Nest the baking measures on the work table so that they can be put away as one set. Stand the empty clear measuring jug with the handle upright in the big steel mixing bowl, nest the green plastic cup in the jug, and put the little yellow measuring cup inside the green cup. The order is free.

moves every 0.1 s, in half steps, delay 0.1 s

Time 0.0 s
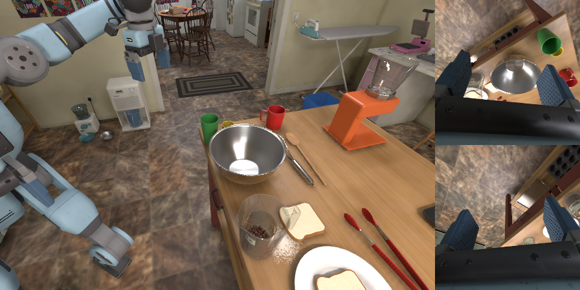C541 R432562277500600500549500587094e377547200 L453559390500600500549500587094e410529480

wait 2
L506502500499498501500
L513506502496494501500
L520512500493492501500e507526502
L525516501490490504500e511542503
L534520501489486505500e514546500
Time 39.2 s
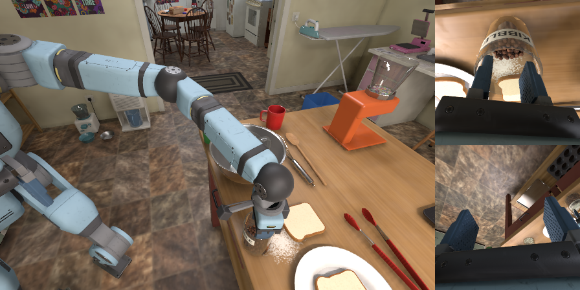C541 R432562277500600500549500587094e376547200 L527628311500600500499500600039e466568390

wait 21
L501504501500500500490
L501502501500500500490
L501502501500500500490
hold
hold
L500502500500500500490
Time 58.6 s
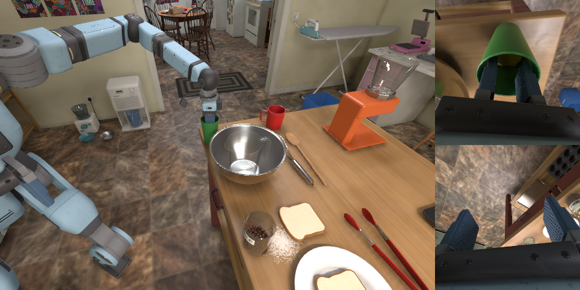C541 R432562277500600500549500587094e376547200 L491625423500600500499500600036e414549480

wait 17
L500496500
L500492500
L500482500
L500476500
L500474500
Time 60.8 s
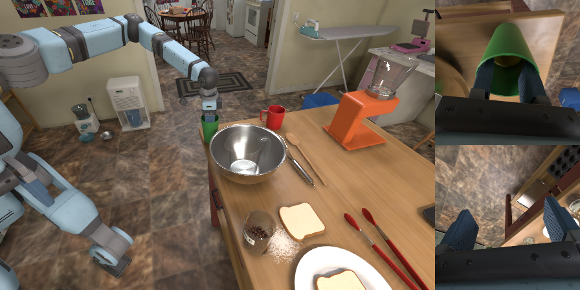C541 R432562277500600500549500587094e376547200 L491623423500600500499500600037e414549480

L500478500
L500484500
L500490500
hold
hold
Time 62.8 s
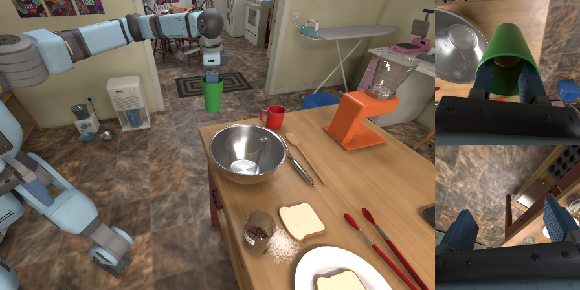C541 R432562277500600500549500587094e376547200 L495579415501600501499499600037e417549478

L541492436
L542500434
L542502434501500499500
L542500434
L542500434500500497500
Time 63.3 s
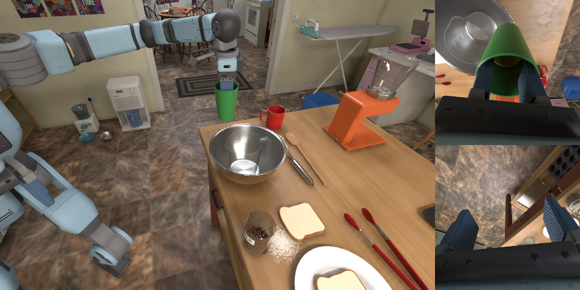C541 R432562277500600500549500587094e376547200 L506578399502600501499499600037e434551466

L541500436
L541500436500500497500
L540504437
L532522450e531476462
L521538466e517476478
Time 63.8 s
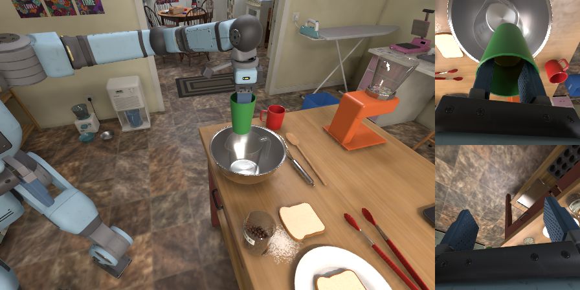C541 R432562277500600500549500587094e376546200 L517578381503600501498499600037e448554450

L510540485
L503540497
L503530503
L501518504
hold
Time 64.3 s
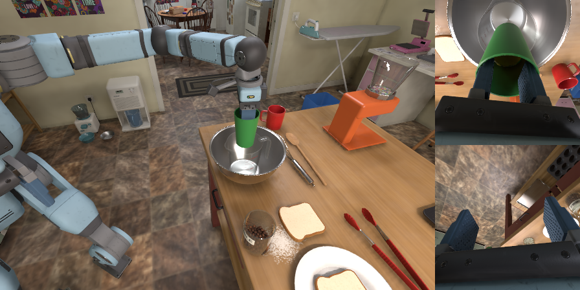C541 R432562277500600500549500587094e376547200 L521589376504600501499499600037e450552447

hold
L500500500
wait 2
L500504500
L500510500
L499520501
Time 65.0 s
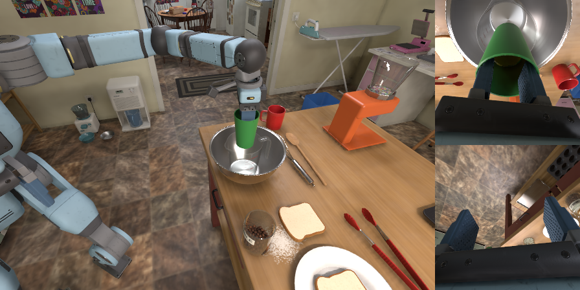C541 R432562277500600500549500587094e376547200 L521590377504600501499499600037e450553448

L501530501
L503544500
L501554499
L501556499
L500556500
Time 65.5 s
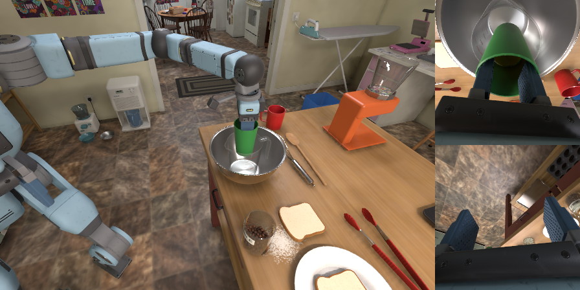C541 R432562277500600500549500587094e376547200 L521598377504600501499499600037e449556448

L501554501
L504552502e503510494
L504550502e503508494
L501546501e502510496
L499538501e502512496
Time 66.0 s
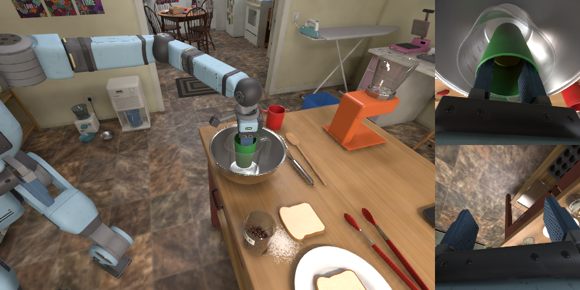C541 R432562277500600500549500587094e376547200 L522615377504600501499499600037e449560447

L499530501e500506500
L501518501
L503508500
L501504499
L500506500
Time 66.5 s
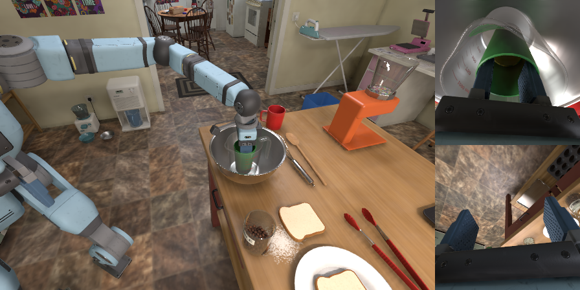C541 R432562277500600500549500587094e376547200 L522622377504600501499499600037e450561446

hold
L500504500
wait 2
L500504500500500500490
L500504500500500500490
L500502500500500500490
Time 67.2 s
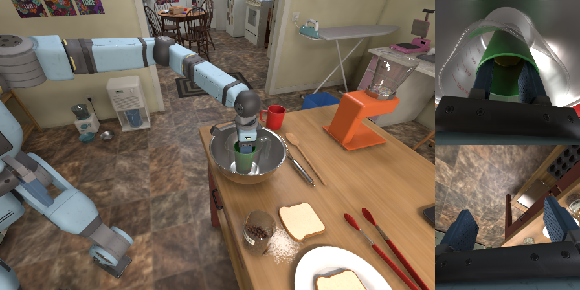C541 R432562277500600500549500587094e376547200 L522623377504600501499499600031e450562446

L500500500500500500491
hold
hold
hold
hold
L500492500
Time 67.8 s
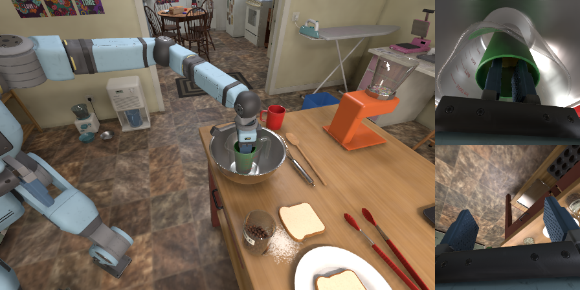C541 R432562277500600500549500587094e376547200 L522623377504600501499499600018e450562446

L499482499
L497468497
L496456498
L497438500
L499424501
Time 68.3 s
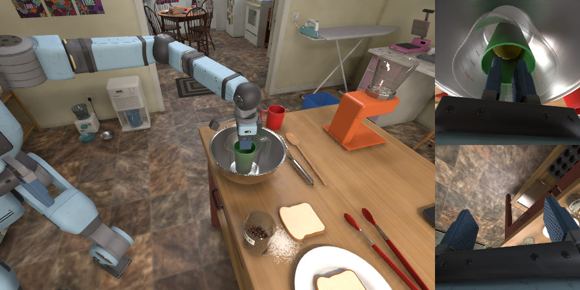C541 R432562277500600500549500587094e376547200 L521616377504600501499499600018e449560447

L494420500
L490420498500500500540
L479424495501500501540e497476506
L465430492500500503540e493472513
L452440490500500503540e490480515
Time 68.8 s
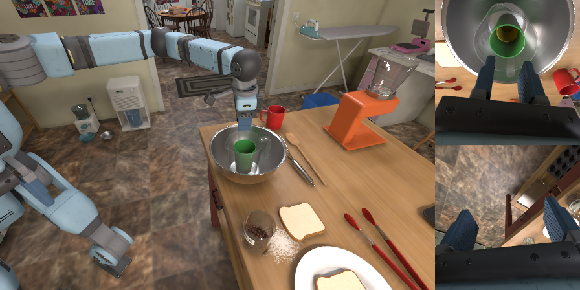C541 R432562277500600500549500587094e376547200 L518593376503600501499499600045e449555449

L442448489500500503538
L437454489
L432458487500500503500
L435460487498500504500
L442464486
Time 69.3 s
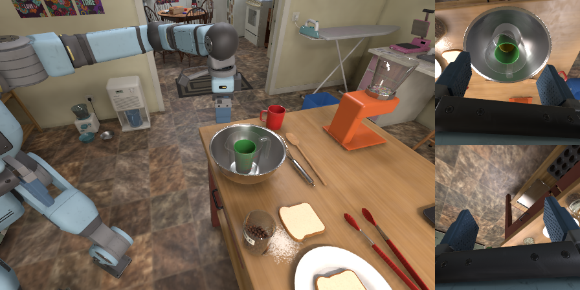C541 R432562277500600500549500587094e376547200 L501579373502600501499499600094e445551454

L454470489
L465476492
L476486495
L486492497500500503500
L493496498
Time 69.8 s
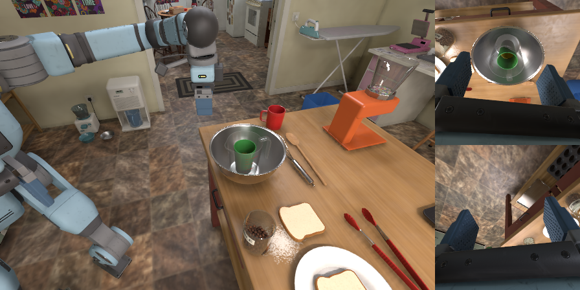C541 R432562277500600500549500587094e376547200 L490573371501600500499500600094e443549456

hold
hold
hold
hold
hold
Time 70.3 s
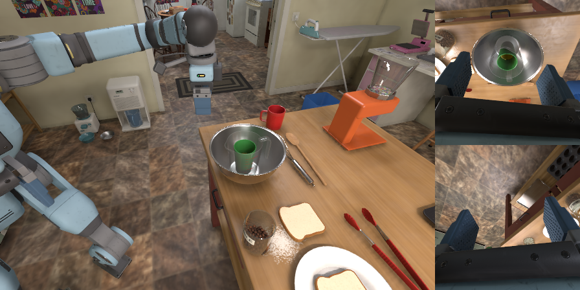C541 R432562277500600500549500587094e376547200 L490572371500600500499500600094e443549456

hold
hold
hold
hold
hold
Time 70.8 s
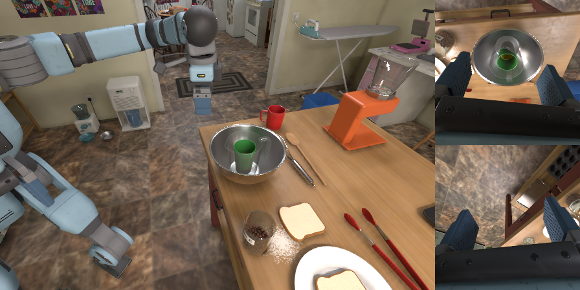C541 R432562277500600500549500587094e376547200 L490572371500600500499500600094e443549456

done
